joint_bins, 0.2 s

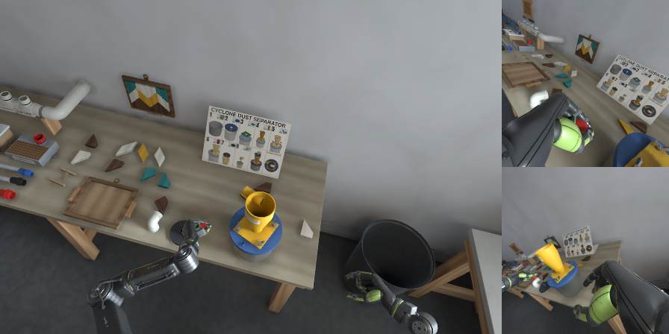R joints -1 59 40 103 113 -82 29, 387 -379 302, 1 89 -47, 100 -1 1, 24, tips 15 20 125, 15 74 126, 6 43 74, -10 40 66, -21 39 60. L joints 53 40 -54 119 15 -86 129, 568 143 204, 61 -50 -61, -61 -79 4, 0, tips 17 -37 122, 18 -49 124, 7 -46 60, -10 -43 56, -22 -42 51. Torso joints 401. Base. Camera 41 -21 1314, 60 2 -80, 14 -99 7

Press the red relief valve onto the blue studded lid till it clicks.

128 128 128 128 128 128 128 62 128 128 128 128 128 128 128 128 128 128 128 128 128 128 128 128 128 128 128 128 128 128 0 128 128 128 128 128 128 128 128 128 128 128 128 128 128 128 128 119 96 138
